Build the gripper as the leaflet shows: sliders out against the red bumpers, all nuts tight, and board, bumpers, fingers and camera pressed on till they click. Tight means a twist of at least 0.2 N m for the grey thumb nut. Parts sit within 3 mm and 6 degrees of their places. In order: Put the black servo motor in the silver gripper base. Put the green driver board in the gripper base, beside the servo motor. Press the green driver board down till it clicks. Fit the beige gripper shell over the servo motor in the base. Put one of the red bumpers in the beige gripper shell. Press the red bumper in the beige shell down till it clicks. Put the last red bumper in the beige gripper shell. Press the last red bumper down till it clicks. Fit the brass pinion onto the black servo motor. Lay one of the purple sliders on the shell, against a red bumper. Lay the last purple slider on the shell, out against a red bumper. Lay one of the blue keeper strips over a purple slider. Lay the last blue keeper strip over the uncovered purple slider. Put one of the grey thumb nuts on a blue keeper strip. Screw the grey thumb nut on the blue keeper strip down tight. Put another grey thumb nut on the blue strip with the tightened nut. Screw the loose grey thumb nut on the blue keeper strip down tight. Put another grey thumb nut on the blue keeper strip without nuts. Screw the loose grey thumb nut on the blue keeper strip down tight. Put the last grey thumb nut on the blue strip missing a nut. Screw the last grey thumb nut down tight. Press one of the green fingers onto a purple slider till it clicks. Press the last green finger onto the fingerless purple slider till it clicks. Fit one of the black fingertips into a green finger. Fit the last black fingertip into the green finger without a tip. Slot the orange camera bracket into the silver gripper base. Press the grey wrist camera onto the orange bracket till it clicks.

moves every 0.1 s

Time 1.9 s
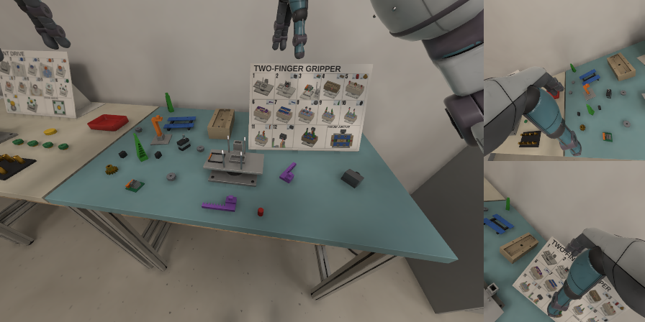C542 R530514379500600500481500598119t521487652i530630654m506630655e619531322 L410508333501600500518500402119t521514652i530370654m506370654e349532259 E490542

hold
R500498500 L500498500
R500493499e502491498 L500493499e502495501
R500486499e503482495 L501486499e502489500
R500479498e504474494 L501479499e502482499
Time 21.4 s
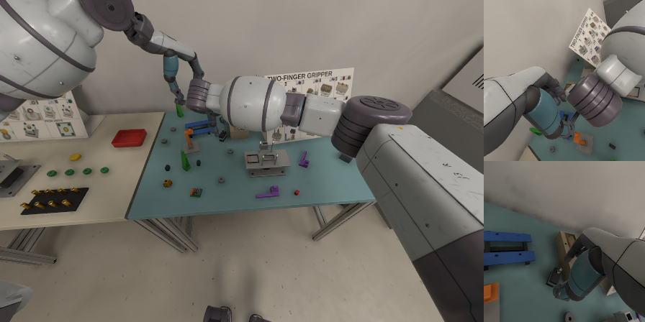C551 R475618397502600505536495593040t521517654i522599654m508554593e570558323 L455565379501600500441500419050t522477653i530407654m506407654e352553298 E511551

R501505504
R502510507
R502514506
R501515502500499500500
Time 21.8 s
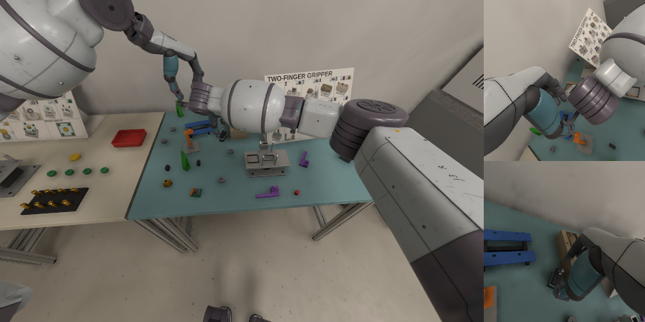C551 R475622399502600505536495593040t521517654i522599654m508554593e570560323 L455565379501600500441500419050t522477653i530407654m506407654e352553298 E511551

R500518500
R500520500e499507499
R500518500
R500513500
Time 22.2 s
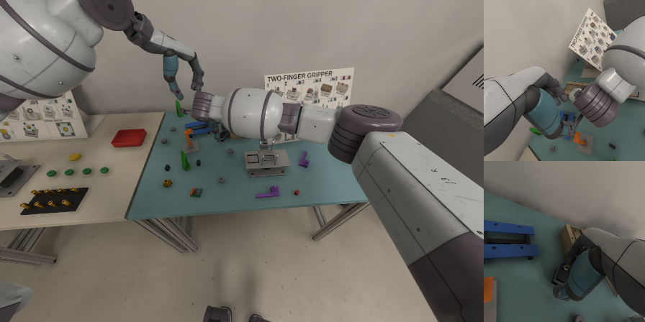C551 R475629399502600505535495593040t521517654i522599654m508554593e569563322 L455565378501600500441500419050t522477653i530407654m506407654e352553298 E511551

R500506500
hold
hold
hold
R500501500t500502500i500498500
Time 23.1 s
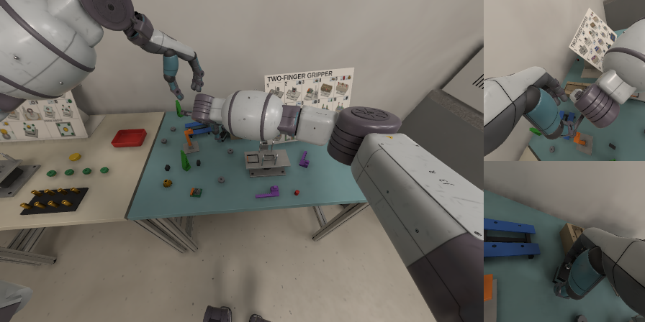C551 R475630399502600505535495593032t521522654i522594655m508554593e569564322 L455565379501600500441500419050t522477653i530407654m506407654e352553298 E511551

Rt500504500i500495500
Rt500504500i500495500
Rt500504500i500495500
Rt500505500i501495500
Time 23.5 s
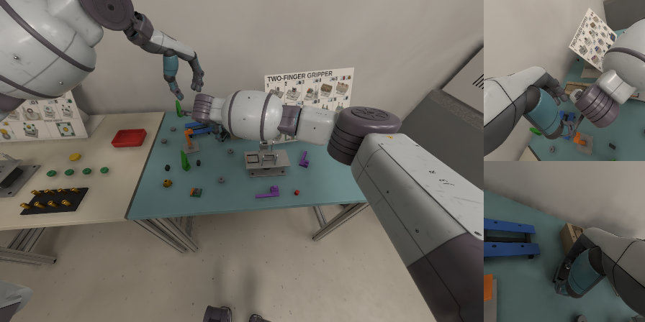C551 R475630399502600505535495593025t521527654i522588655m508554593e569564322 L455565379501600500441500419050t522477653i530407654m506407654e352553298 E511551

Rt500505500i501495500
Rt500501500i500499500
Rt500505499i500495499m500500499
Rt501510498i501490498m500500496
Rt501514497i502486497
R500499500m500500496
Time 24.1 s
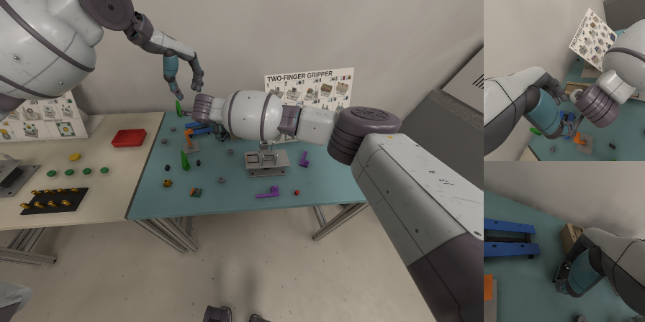C551 R475630399502600505535495593021t522529653i523586655m508554590e569564322 L455565379501600500441500419050t522477653i530407654m506407654e352553298 E511551

R500498500t501515497i502485497m500500496
R500495500m500500496
R500491500m500500496
R500486500m500500496
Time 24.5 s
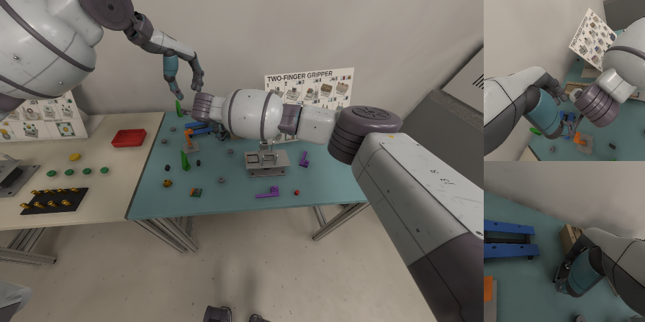C551 R475629399502600505535495593021t521529653i523586655m508554585e570563322 L455565379501600500441500419050t522477653i530407654m506407654e352553298 E511551

R500481500
R500479500m500500496
R500486500
R500495500
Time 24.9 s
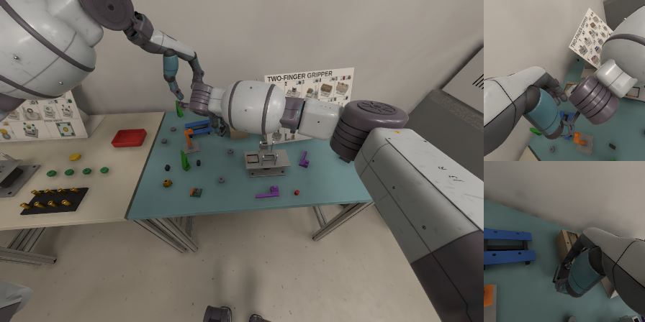C551 R475622399502600505535494593021t521529653i523586655m508554581e570560323 L455565379501600500441500419050t522477653i530407654m506407654e352553298 E511551

R500500500m500501498
hold
hold
R500485499e502489502
R502471498500498500500e507482502
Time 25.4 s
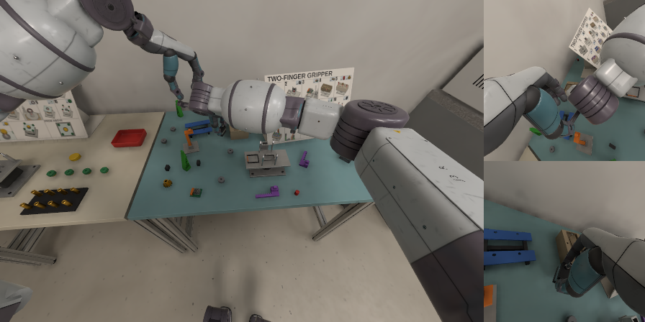C551 R475620399502600505535495593021t521529653i523586655m508555579e570559323 L455565378501600500441500419050t522477653i530407654m506407654e352553298 E511551

R508469494500492500500e521482498
R515481489500485500500e535489493
R519488486499481501500e543492490
R519486484500478503500e550493487 Lt491500500
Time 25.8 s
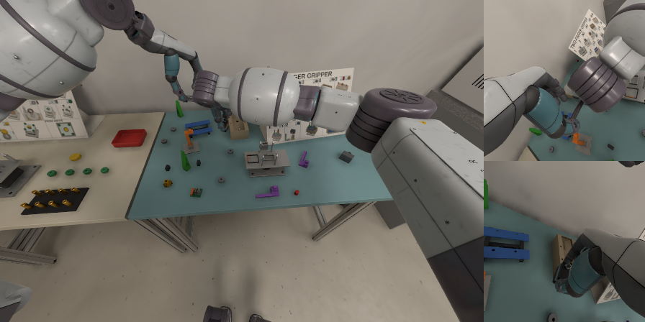C551 R480612396506600503523495597021t521529653i522586655m508555579e578553323 L457564378501600499442500419051t537479653i530407654m506407654e353553299 E511551

R518483483501475506500e559495482 Lt483499501
R518482483502471510500e568499477
R519482483503468515500e577503471 Lt464492501
R529482480503468516500e586508465 Lt454486502
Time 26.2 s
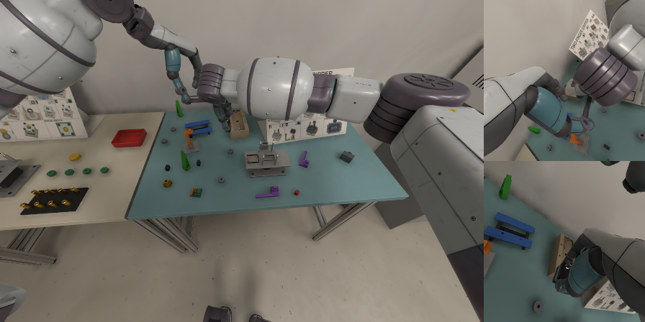C551 R483607391513599502501498600021t521529653i522586655m508555579e584545322 L458562376502600496444498417065t564492648i530407654m506407654e354552300 E511551

R541482477501467516500 Lt443479503
R500500500500501500500e499501500 L500501500501501500500t431470504
R495507502499506500500e487507504 Lt421467511
L496506503504504500500t431463504
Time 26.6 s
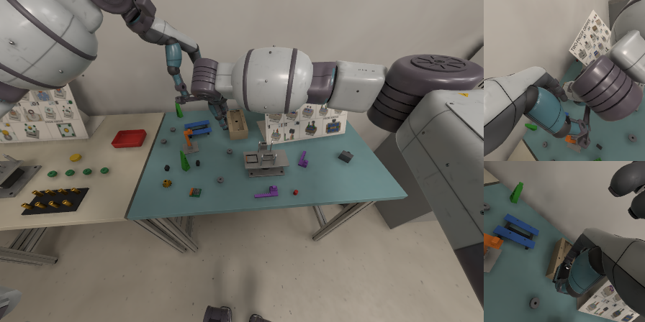C551 R480604390521598502500498600021t521529653i522586655m508555579e576539324 L459560375503600492447495415063t537490654i530407654m506407654e354552302 E511551

Lt469467494
Lt473469492
R509497498 L502498501t473472492
L497483494
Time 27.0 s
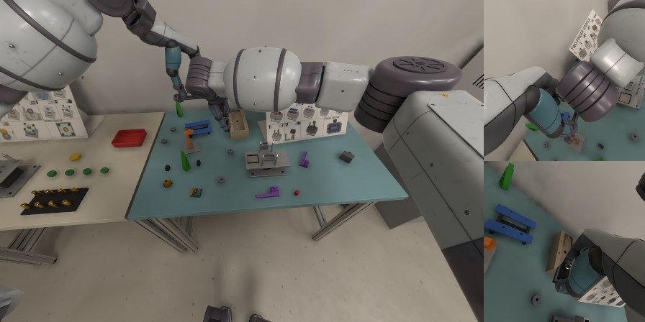C551 R482606390523597494507504600021t521529653i522586655m508555579e575540324 L459560374503600493446496416051t527478654i530407654m506407654e354552301 E511551

L487470489
L474468490t489490496
L468474492t509514504
L463484495t514520506
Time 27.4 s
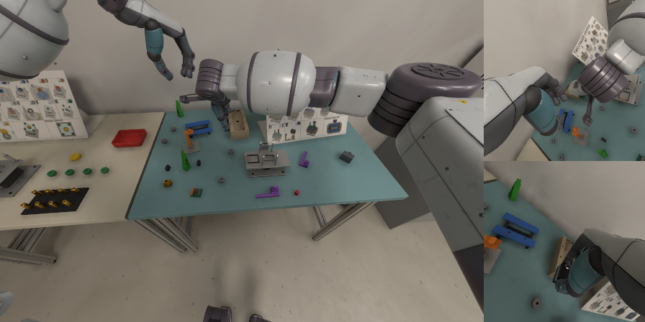C551 R482606390515599502497498600021t521529653i522586655m508555579e584542322 L451549371503600496445498417032t505459648i530407654m506407654e351547297 E511551

L465492496t513517505
L477497498t510510502
R499500501501499501500
R500500501
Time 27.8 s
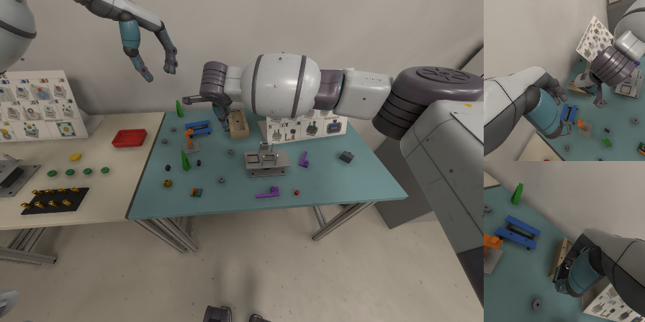C551 R482606390512599504494497600021t521529653i522586655m508555579e587543321 L442547370503600496444498417050t520477653i530407654m506407654e346546290 E511551

hold
hold
hold
hold
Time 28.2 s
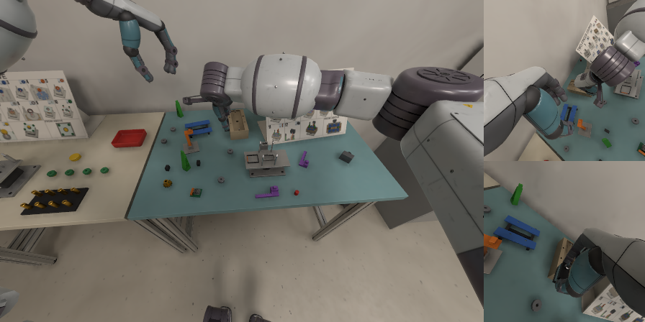C551 R482606390512599504494496600021t521529653i522586655m508555579e586543321 L442547370503600496444498417050t521477653i530407654m506407654e346546290 E511551

L498500500
hold
hold
R501499498500499500500
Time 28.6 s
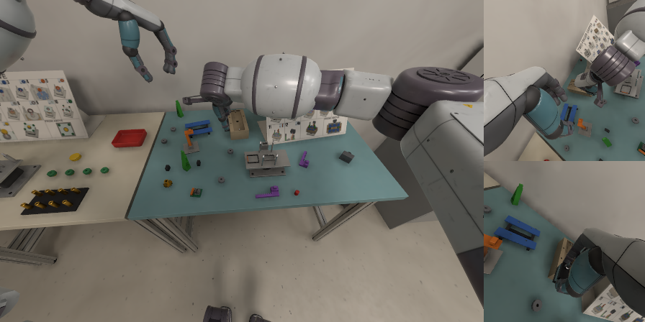C551 R482606390512599504494496600021t521529653i522586655m508555579e586543321 L442547370503600496444498417050t521477653i530407654m506407654e346546290 E511551

R502493491500493500500
R504488484500486501500
R507488478500481502500
R510493474499480502500
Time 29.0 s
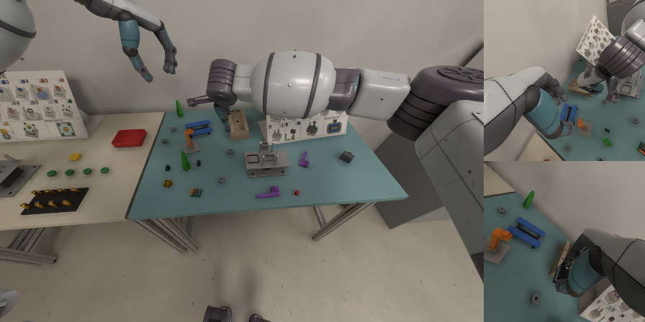C551 R484602385510599506478496597021t521529653i522586655m508555579e594542318 L442547370503600496444498417050t521477653i530407654m506407654e346546290 E511551

R511497473499481502500e534497485
R511498474499481502500
R513500475498480502500
R515501475498480502500
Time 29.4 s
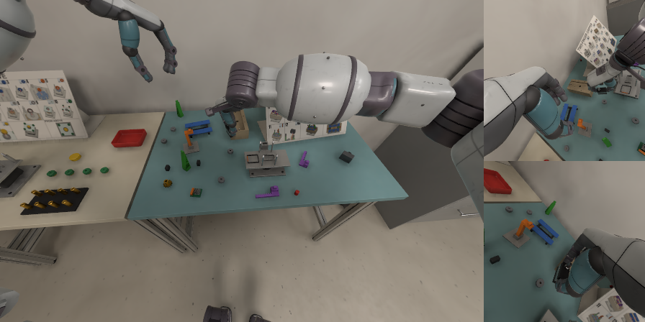C551 R488601374507599508453496588021t521529653i522586655m508555579e608541312 L442546370503600496444498417050t521477653i530407654m506407654e346546290 E511551

R517502476498480502500
R519503478498481502500
R521504481498481502500e531499478
R522505482497480502500e530496478
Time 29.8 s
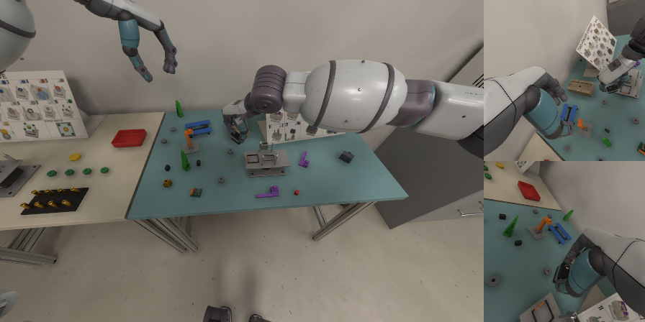C551 R495603365502600508431496572021t521529653i522586655m508555579e621542304 L442546370503600496444498417050t521477653i530407654m506407654e346546290 E511551

R524505484497480501500
R525506486497480501500
R526506489498481501500
R527507491498481502500
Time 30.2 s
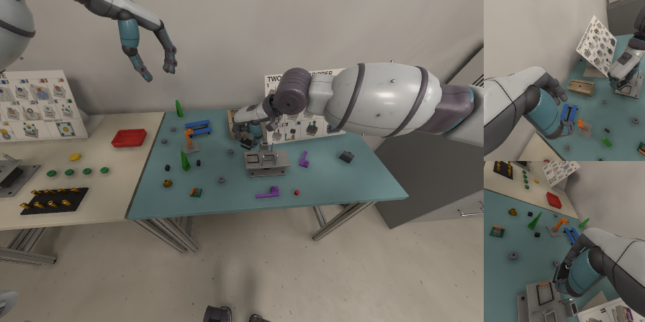C551 R505604360500600506414496551021t521529653i522586655m508555579e631541295 L442546370503600496444498417050t521477653i530407654m506407654e346546290 E511551

R527508493497481501500
R527508496497480501500e513508486
R527509498497480501500e510508489
R527510499497480501500e507513491
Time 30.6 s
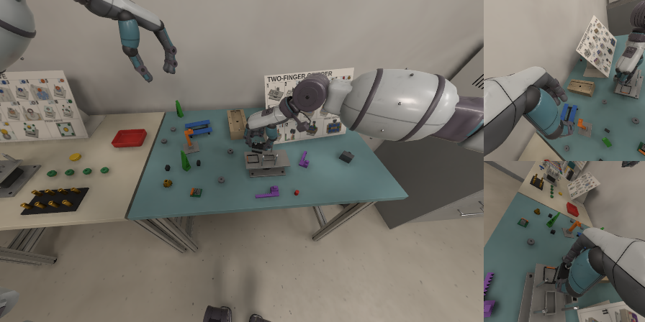C551 R516608358497600504403496526021t521529653i522586655m508555579e637545289 L442546370503600496444498417050t521477653i530407654m506407654e346546290 E511551

R526512500497481500500e504516494
R524512501498481500500e501515497
R519514501498483500500
R513514501498486500500
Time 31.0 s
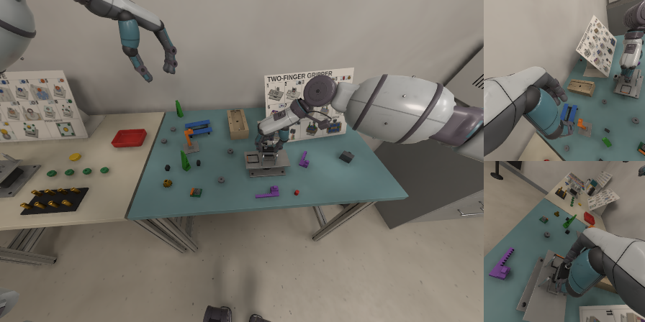C551 R525612357496600501400496500021t521529653i522586655m508555579e638551287 L442546370503600496444498417050t521477653i530407654m506407654e346546290 E511551

R506508501498492500500
hold
hold
R500500500
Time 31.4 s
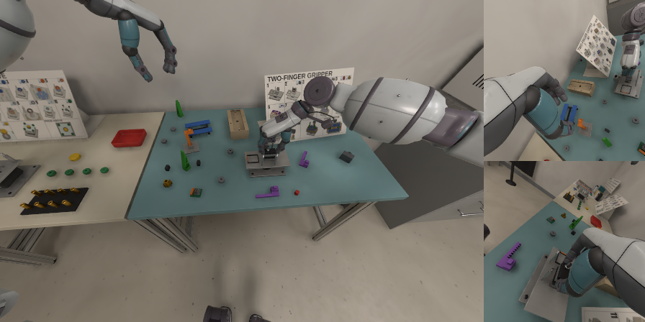C551 R527614357495600499400495493021t521529653i522586655m508555579e637553288 L442546370503600496444498417050t521477653i530407654m506407654e346546290 E511551

hold
R501501501
R502501502501499500500
R502500502
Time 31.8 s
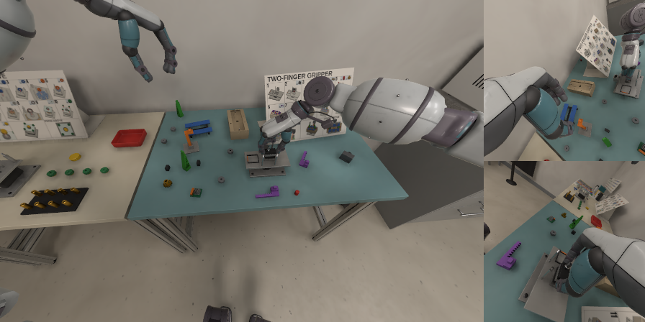C551 R527615358495600499400495493021t521529653i522586655m508555579e637553288 L442546370503600496444498417050t521477653i530407654m506407654e346546290 E511551

hold
hold
R500500500
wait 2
R500500500501499501500
R500501500
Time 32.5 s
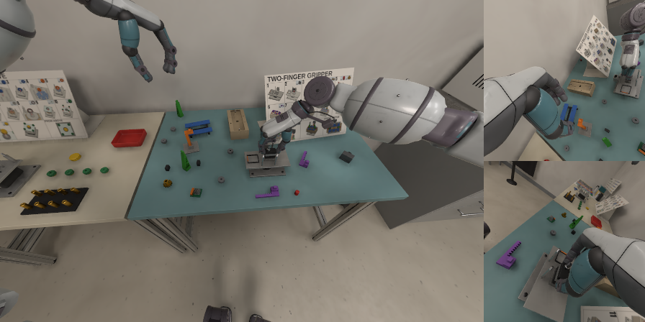C551 R527615358495600500400495492021t521529653i522586655m508555579e637553288 L442546370503600496444498417050t521477653i530407654m506407654e346546290 E511551

R500503500
R500504500
R500504500
R500504500
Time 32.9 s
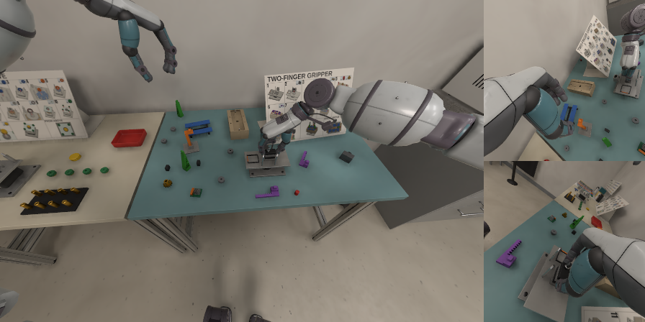C551 R527616358495600500401495491021t521529653i522586655m508555579e637554288 L442546370503600496444498417050t521477653i530407654m506407654e346546290 E511551

hold
hold
hold
R500503500
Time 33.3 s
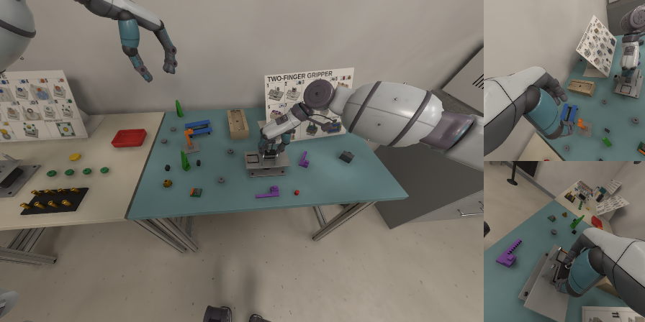C551 R527617358495600500401495492021t521529653i522586655m508555579e637555288 L442546370503600496444498417050t521477653i530407654m506407654e346546290 E511551

R500506500
R500506500
hold
hold
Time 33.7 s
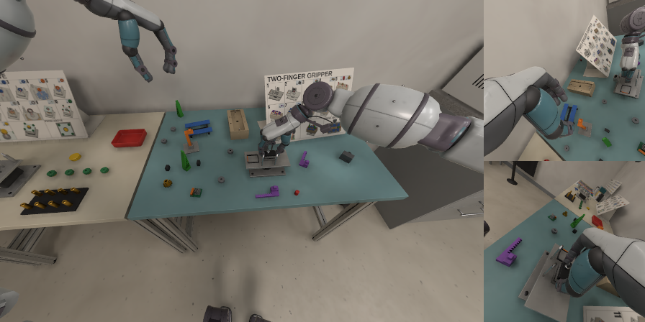C551 R527618358494600500401495492021t521529653i522586655m508555579e637556288 L442546370503600496444498417050t521477653i530407654m506407654e346546290 E511551

Rt501511498i502489498 L508510505500501501500e501502503
Rt500504499i500496499 L516521510501501501500
Rt500499500i500501500 L523531514502502501500
L525534516502502501500
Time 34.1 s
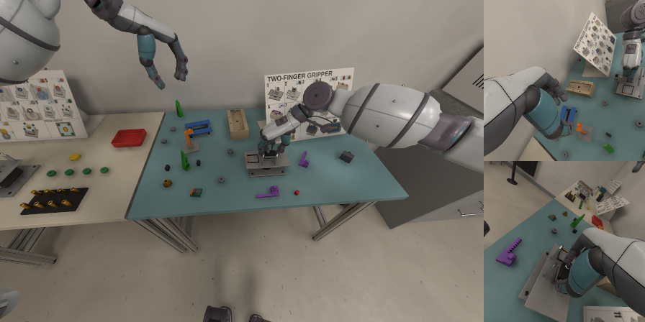C551 R527618358495600500401495492023t521528653i522587655m508555579e637556288 L448555374501600497443499418050t521478653i530407654m506407654e348548293 E511551

Rt500499500i500501500 L526533516502502501500
R500498500t500499500 L523529514502501501500
R500485500500501501500t500497500i499503500e502490499 L514518508
R499471499500503501500t500493500i499507500m500499504e504482499 L505507503
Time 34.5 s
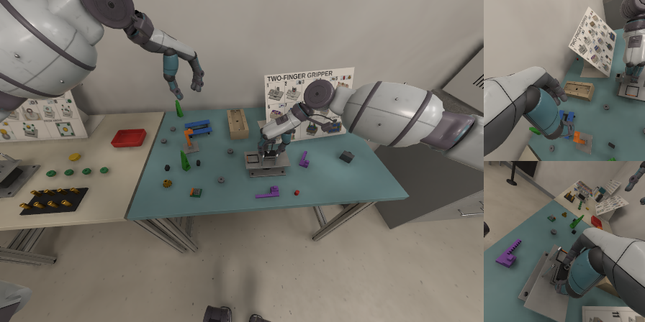C551 R527615358494600500400494492027t521526653i522590655m508555579e637555287 L455565378500600499441499419050t521478653i530407654m506407654e353553298 E511551

R494464497501509500500i499507500m500499508
R487470492501515499500m500498509
R480477490502518500500t500499500i500501500m500500508
R476484488502519500500m500501506
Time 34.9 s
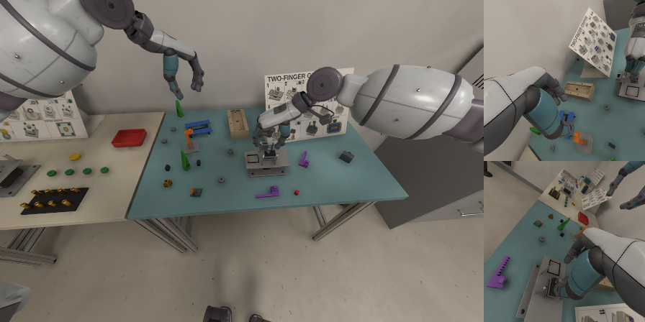C551 R522604356495600503401495513034t521521653i521595655m508553589e640546286 L455565379500600499442500419050t521478653i530407654m506407654e353553299 E511551

R473489487502519500500m500501504
R472491487502520500500e497480504
R470494486502520500500m500500502e493482508
R470496485503519500500e491486510
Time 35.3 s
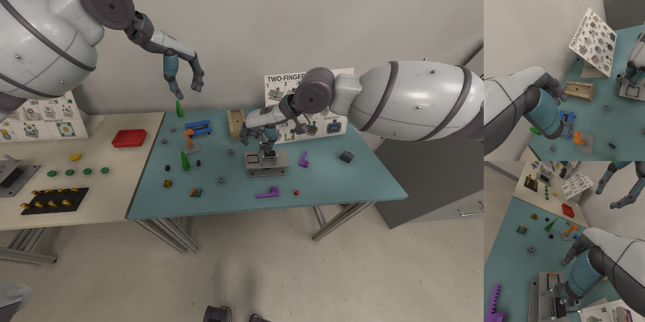C551 R511601350497600506408495540034t521521653i521595655m508554592e639539288 L455565379500600499442500419050t521478653i530407654m506407654e353553298 E511551

R470499484502519499500
R470499485502519499500
R470500486502520499500
R469501486502520499500 L500500500
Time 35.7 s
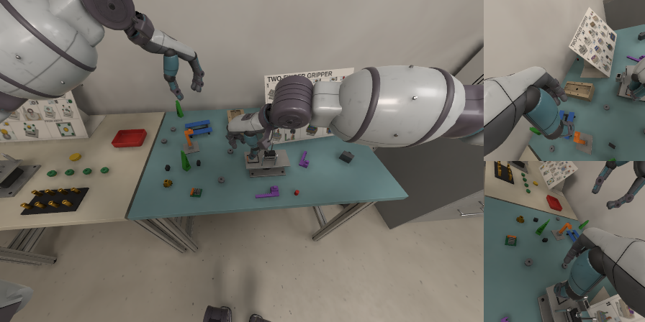C551 R499601344501600509422495563034t521521653i521595655m508554593e632538295 L455565379500600499442499419050t521478653i530407654m506407654e353553298 E511551

R469501486502520499500
R469502486502519499500
R470503486502519498500e459505530
R470505485501520498500e452503532
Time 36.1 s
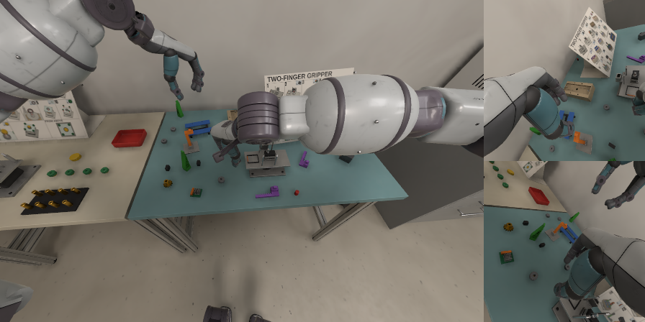C551 R487601338505599510442495581034t521521653i521595655m508554593e618541306 L455565379500600499442499419050t521478653i530407654m506407654e353553298 E511551

R470505486501520497500
R469506486501520497500
R469506486501519497500
R470508485501519497500
